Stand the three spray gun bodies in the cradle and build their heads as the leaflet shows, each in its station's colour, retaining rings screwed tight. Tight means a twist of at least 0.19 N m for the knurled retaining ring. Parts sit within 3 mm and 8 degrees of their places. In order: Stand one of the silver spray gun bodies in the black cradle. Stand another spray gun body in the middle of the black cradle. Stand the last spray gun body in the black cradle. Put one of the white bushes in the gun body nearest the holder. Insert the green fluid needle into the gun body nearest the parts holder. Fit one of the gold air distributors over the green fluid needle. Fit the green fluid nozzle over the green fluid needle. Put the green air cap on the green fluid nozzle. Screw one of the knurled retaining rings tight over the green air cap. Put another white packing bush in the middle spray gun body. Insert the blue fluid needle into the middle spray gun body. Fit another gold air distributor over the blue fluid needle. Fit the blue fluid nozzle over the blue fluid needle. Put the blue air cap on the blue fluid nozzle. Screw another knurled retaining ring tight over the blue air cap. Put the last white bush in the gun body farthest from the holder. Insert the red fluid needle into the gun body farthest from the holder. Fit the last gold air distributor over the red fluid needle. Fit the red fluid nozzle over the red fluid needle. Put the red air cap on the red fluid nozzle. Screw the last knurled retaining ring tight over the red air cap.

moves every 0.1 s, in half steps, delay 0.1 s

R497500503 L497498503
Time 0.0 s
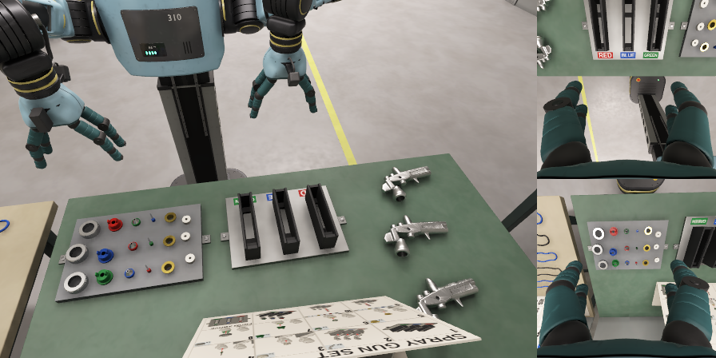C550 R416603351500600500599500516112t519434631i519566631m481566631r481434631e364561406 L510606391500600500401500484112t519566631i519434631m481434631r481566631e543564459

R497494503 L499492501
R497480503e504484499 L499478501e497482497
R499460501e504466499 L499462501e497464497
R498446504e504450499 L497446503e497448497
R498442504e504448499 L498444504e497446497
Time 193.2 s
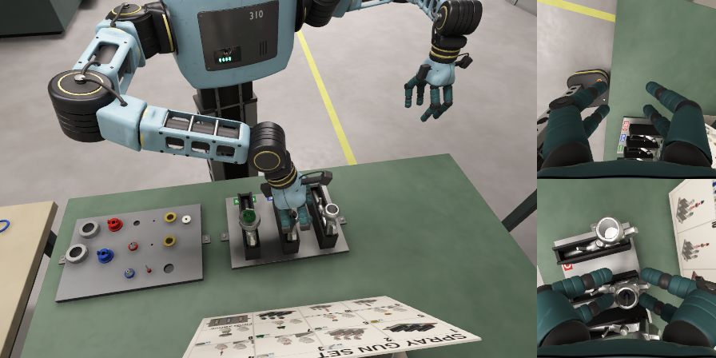C550 R522647346537593498493500400030t519477609i519523609m481523609r481477609e427580355 L603626416502600492531491405049t519533631i519467631m481467631r481533631e598578497

R467440502
R435440502
R399458501500500497500
R371482500e377492524
R358496500
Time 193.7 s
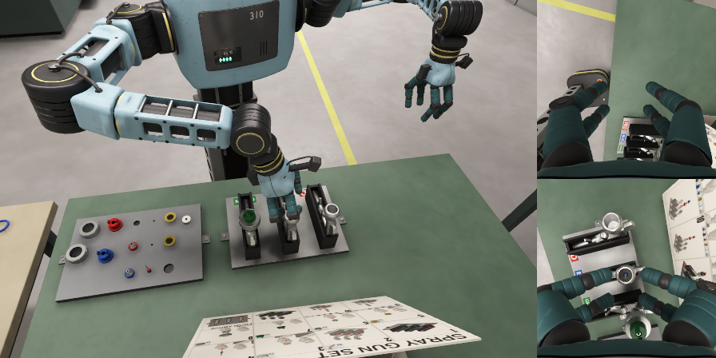C550 R513637346537593497493500400030t519477609i519523609m481523609r481476609e416576356 L603626416502600492531491405049t519533631i519467631m481467631r481533631e598578497

R357504502
R358508503
R360520502501498499500
R362534502
R368554502
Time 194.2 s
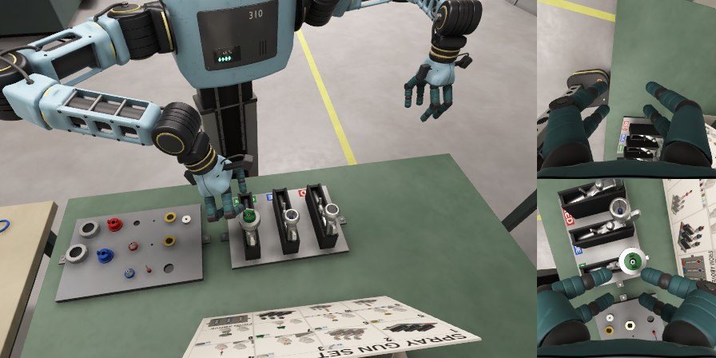C550 R483637346539592497493500400030t519477609i519523609m481523609r481476609e388578367 L603626416502600492531491405049t519533631i519467631m481467631r481533631e598577497

R377570503
R384584502
R394592501500502500500
R405600502
R422602503
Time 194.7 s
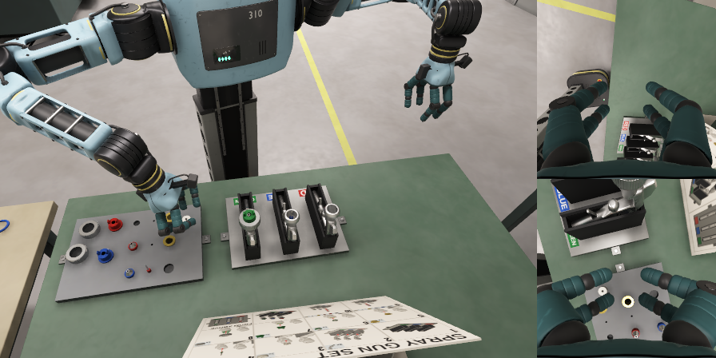C550 R457652346540592498494500400030t519477609i519523609m481523609r481476609e370583384 L603626416502600492531491405049t519533631i519467631m481467631r481533631e598578497

R445590504500500500500
R467570502
R484544501
hold
R499506501
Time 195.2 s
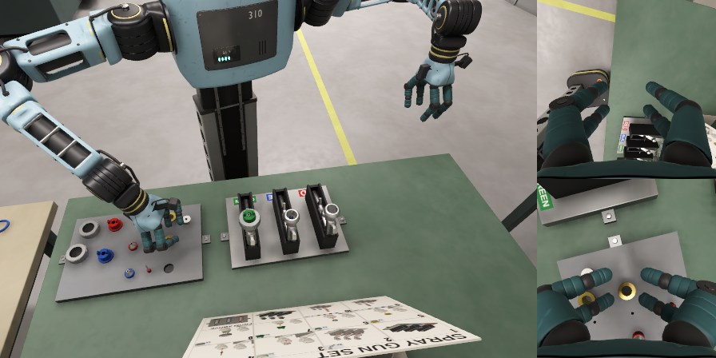C550 R445670346541591498493501400030t519477609i519523609m481523609r481476609e368586388 L603626416502600492531491405049t519533631i519467631m481467631r481533631e598578497

hold
hold
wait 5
R501498501
hold
hold
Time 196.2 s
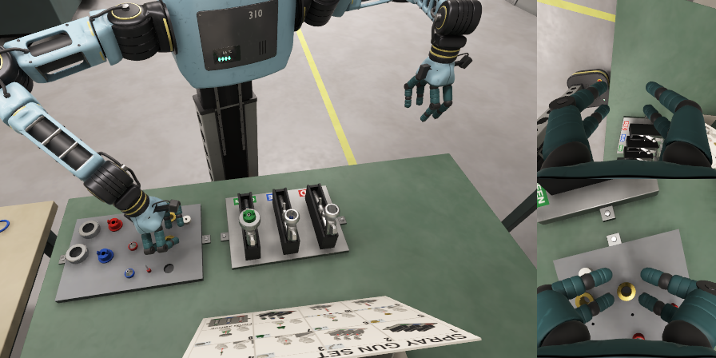C550 R446671346540591497493500400030t519477609i519523609m481523609r481476609e368586387 L603626416502600492531491405049t519533631i519467631m481467631r481533631e598578497

R500500503
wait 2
R499506501
R499512501
R499524501
R497530503
